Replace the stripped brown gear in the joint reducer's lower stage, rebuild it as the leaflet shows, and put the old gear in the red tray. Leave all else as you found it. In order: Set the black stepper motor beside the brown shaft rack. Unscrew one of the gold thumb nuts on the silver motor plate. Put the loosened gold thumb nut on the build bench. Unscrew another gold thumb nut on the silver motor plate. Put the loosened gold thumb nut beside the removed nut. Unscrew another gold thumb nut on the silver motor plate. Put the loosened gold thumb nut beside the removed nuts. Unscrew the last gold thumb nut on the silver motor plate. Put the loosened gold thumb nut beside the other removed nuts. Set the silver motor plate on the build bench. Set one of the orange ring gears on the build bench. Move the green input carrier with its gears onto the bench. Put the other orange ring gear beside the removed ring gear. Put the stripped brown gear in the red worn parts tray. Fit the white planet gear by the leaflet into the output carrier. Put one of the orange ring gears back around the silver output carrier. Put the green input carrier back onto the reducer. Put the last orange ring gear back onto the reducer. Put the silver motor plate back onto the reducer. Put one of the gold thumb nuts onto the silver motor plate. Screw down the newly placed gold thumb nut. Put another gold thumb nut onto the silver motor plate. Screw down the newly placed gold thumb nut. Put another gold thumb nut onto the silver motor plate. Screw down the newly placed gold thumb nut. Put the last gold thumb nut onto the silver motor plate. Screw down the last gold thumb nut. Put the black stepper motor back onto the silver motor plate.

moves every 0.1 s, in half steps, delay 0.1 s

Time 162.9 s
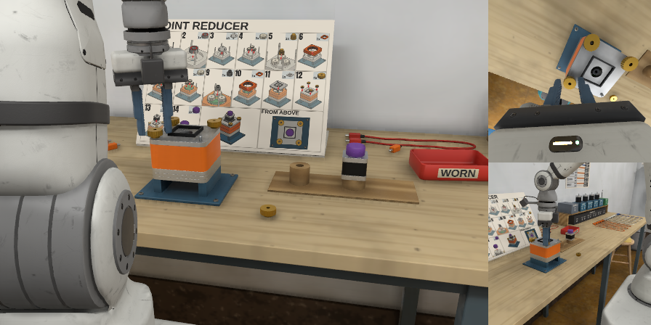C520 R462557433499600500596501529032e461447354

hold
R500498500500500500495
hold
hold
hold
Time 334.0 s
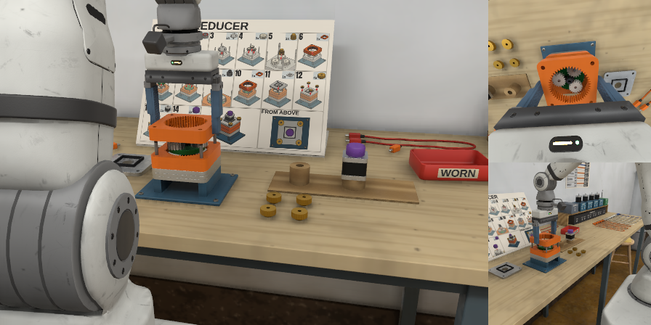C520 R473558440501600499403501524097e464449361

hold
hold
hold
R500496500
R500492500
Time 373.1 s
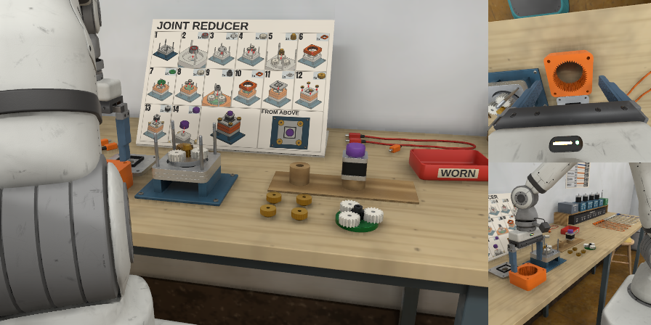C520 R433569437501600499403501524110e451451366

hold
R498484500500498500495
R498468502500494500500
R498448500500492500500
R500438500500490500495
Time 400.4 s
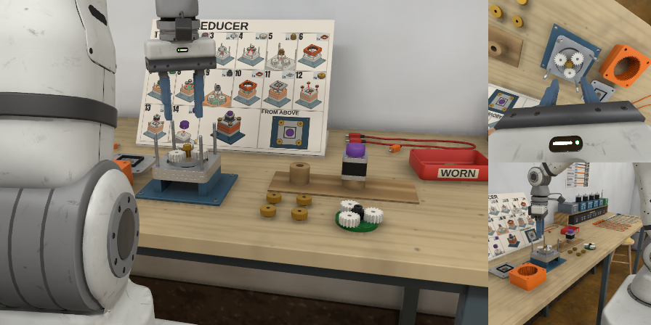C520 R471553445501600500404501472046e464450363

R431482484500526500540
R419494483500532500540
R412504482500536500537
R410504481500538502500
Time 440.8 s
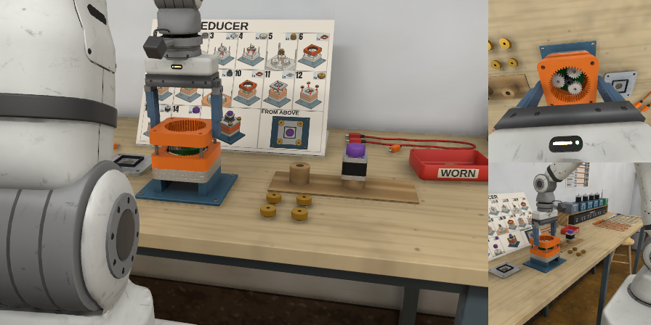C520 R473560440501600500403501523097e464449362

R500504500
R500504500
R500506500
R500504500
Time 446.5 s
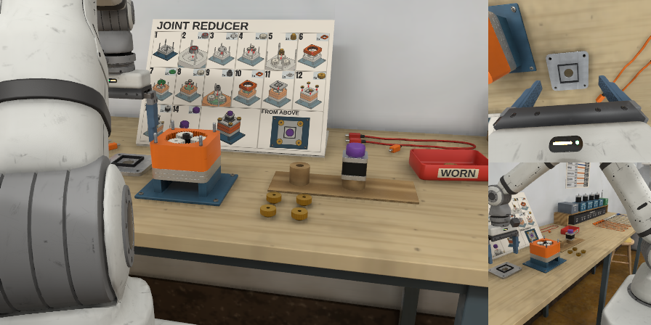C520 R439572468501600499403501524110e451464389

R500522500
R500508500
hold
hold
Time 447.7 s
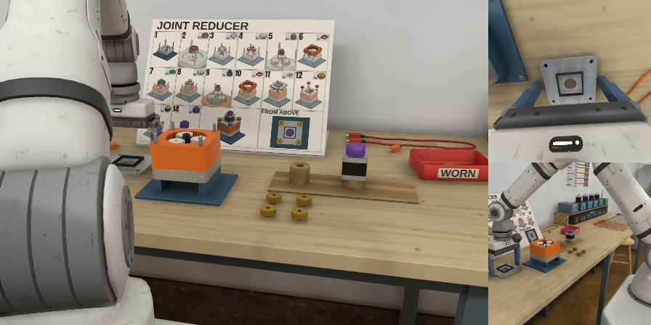C520 R440584467501600499403501523110e451467394

hold
R500500500500498500495
hold
R500500500500500500495
R500498500500500500495
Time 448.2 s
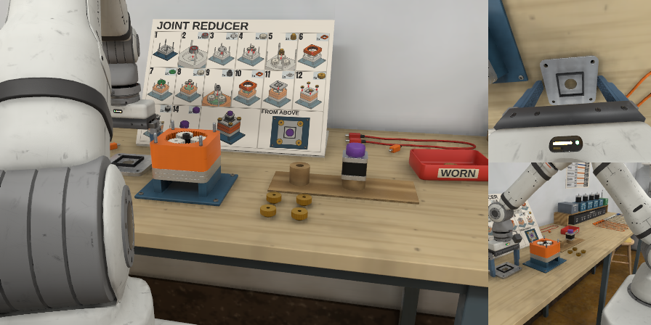C520 R440585467501600499403501523104e451468394

hold
R500500500500500500495
hold
R500500500500500500495
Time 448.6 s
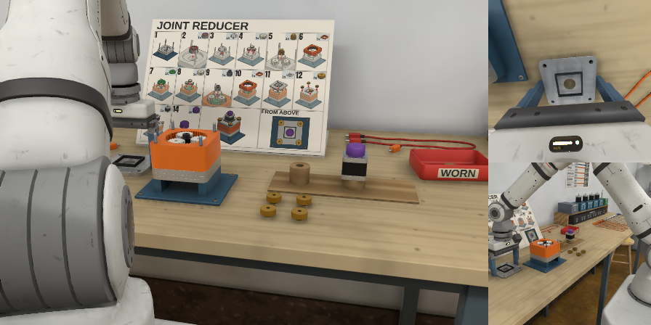C520 R440584467501600499403501523098e451468394

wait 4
R500490498
R498478498
R500460500
R500448500
R502434500
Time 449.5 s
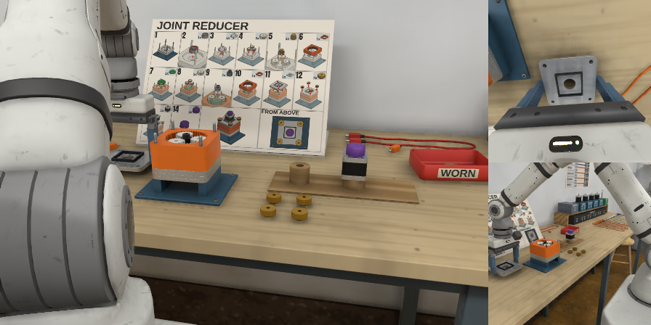C520 R440581467501600499403501523098e451466392

R502424498
R502420500
R500422500
R498424498
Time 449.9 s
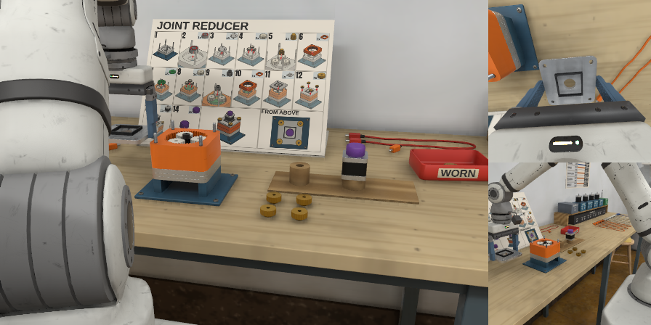C520 R440566467501600500403501523098e452462386

R503426492
R520442480
R542462467
R555482456
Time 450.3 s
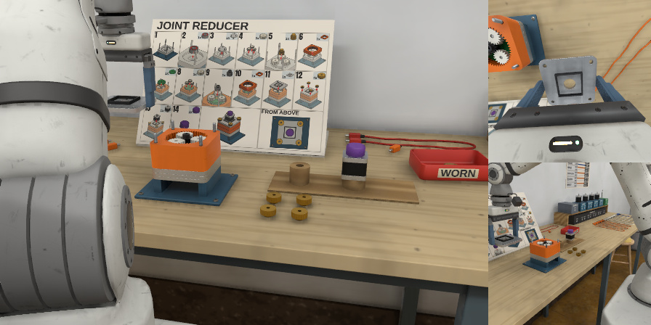C520 R442552466501600499403501523098e454457380

R560492453
R560496451
R560496451
R560496449
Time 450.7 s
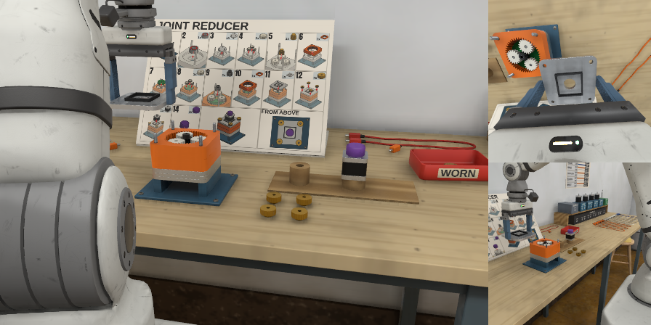C520 R453550456500600500403501523098e458453371

R560496451
R558498450
R556502452
R547512461
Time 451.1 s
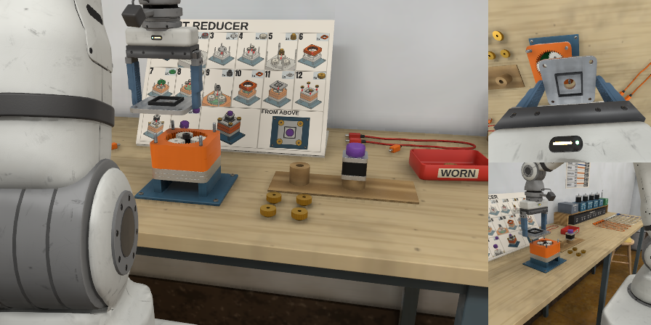C520 R466550446500600500403501523098e462449362

R535522474
R520528486
R507526495
R500514498
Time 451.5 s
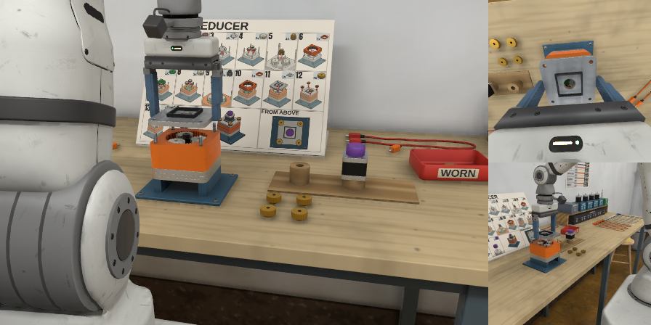C520 R473554440501600499403501523098e464448359

hold
hold
R500500500500502500500
R498500502
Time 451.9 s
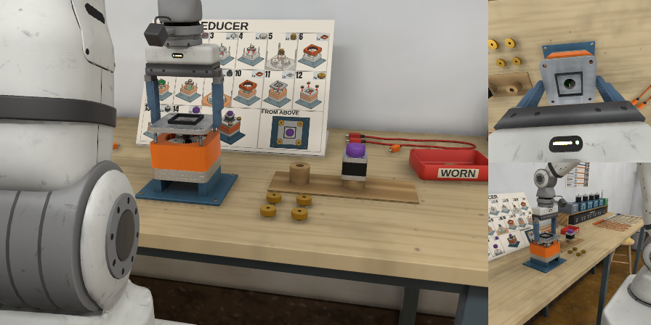C520 R473556440501600499403501523098e464449360

R498500502
hold
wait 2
R500500498
hold
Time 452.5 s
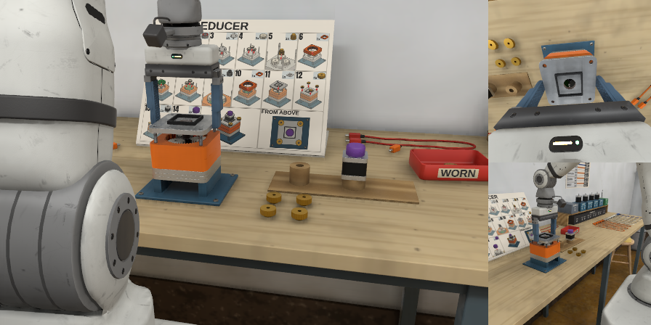C520 R473556440501600499403501524098e464449361

R500502500
hold
R498504500
R498504500
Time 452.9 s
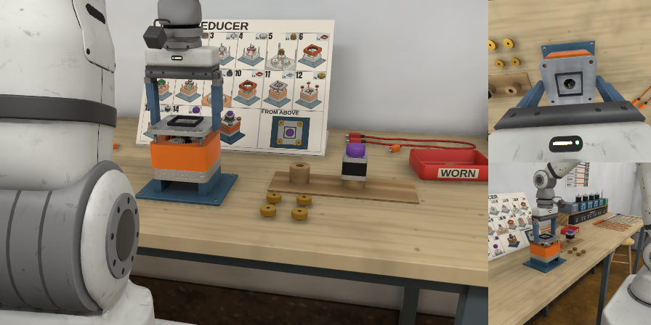C520 R473557440501600499403501524098e464449361

R498504500
R500504500
R500504500
R500504500
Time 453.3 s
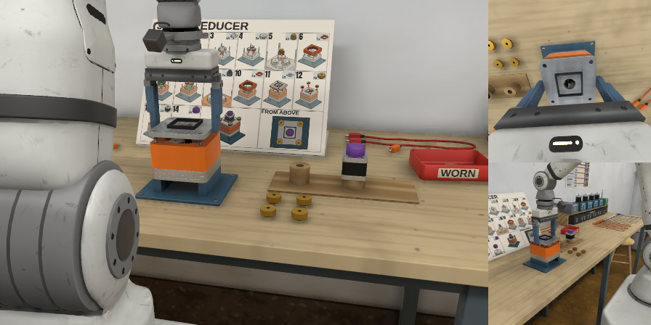C520 R473558440501600499403501523098e464449361

R500504500
R500504500
hold
R500502500
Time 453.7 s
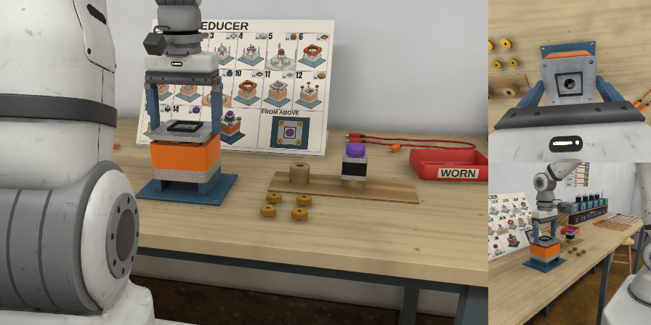C520 R473559440501600499403501523098e464449362

R500502500
R500504500
R500504500
R500504500
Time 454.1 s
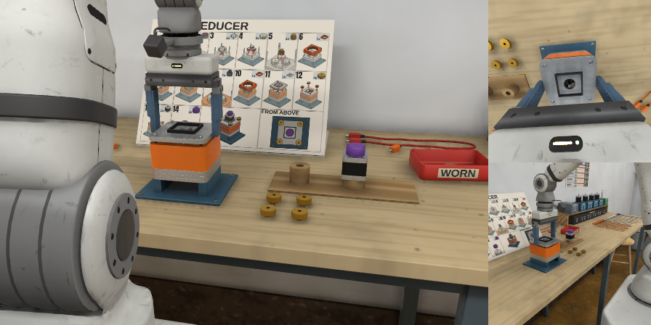C520 R473560440501600499403501524098e464449362

R500502500
R500502500
R500502500
R500502500
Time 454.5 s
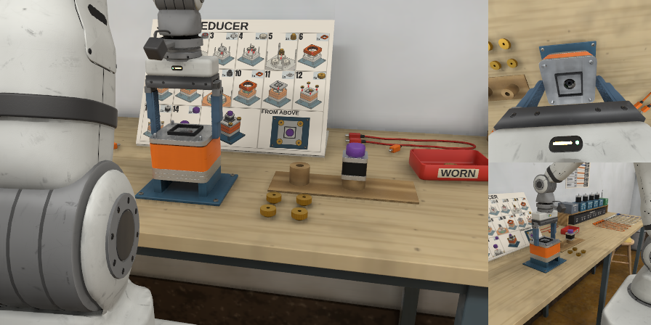C520 R473561440501600499403501524098e464450363

R500502500
R500502500
R500504500
hold
R500498500
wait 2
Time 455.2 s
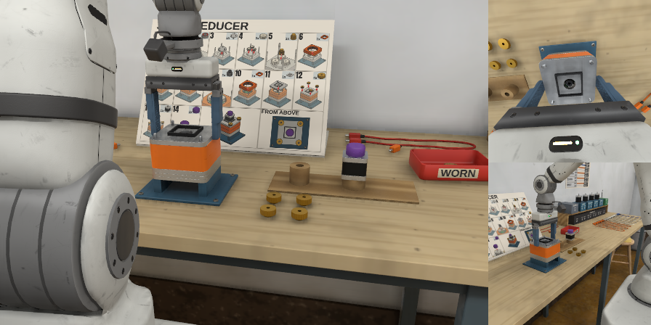C520 R473561440501600499403501523098e464450363

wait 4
R500500498
hold
hold
hold
R502500500500500500514
hold
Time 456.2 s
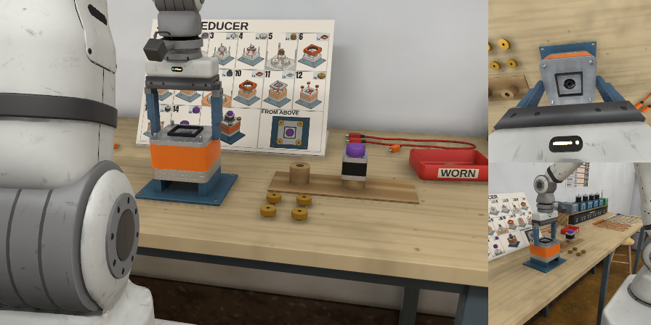C520 R473561440501600499403501524098e464450363

hold
hold
hold
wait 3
R500486500500500500495
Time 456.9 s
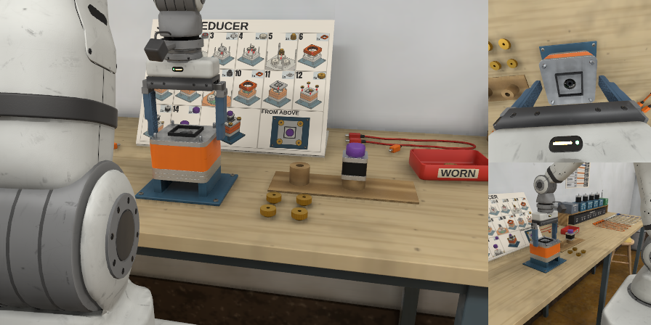C520 R473561440501600499403501524110e464450363

R500468498
R507450493
R520446482500500500495
R545464463
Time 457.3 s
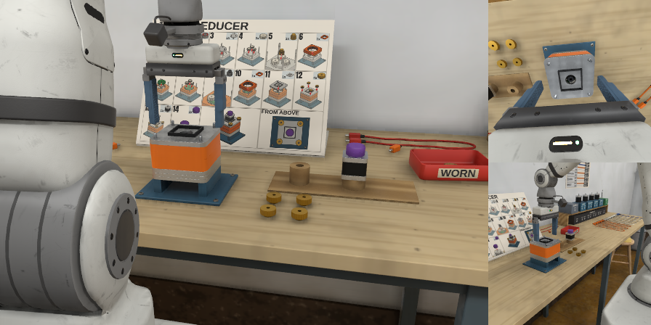C520 R474554439501600499403501524101e464449360

R565488445500500500495
R578502437
R580506435500500500495
R580506433
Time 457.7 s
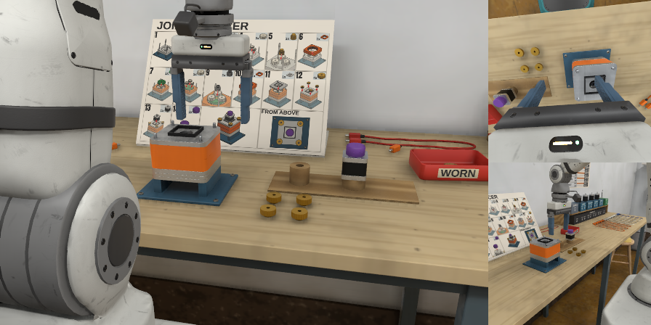C520 R487551428500600500403500524091e466446351

R578510435498500498495
R575524440
R567542447498500498495
R544570465
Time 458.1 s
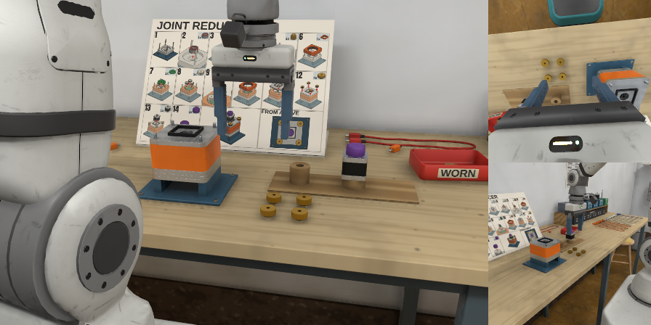C520 R503555416501600500403501524081e467445345

R520590484500500500495
R504594498
R500582500500500498495
R498560500
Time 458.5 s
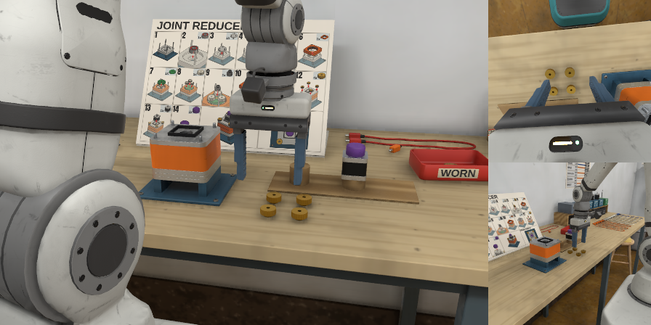C520 R507572413500600499403500524071e473448353

R498542500500500500495
R500522500
R500508500500500500495
hold
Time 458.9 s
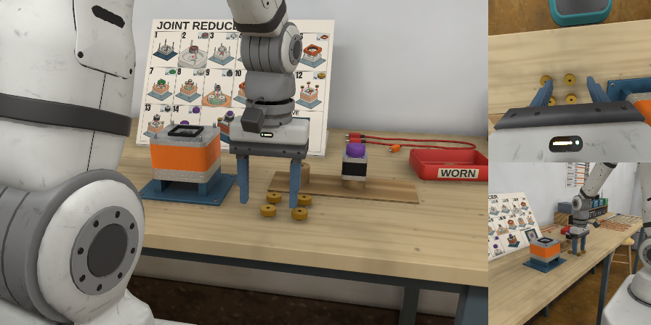C520 R507580412501600499403501524061e477450359

R500498500500500500495
hold
R500500500500500500495
hold
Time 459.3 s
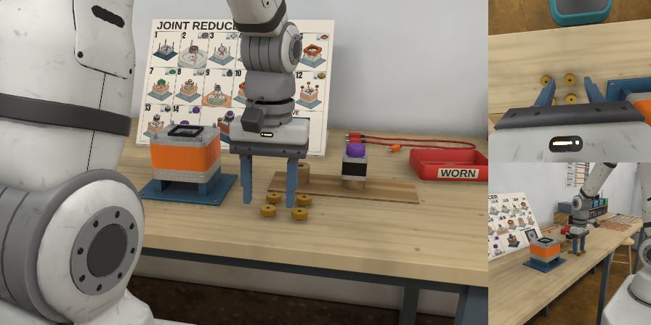C520 R507580413501600499403501523051e477450359

R500500500500500500495
hold
R500500500500500500495
hold
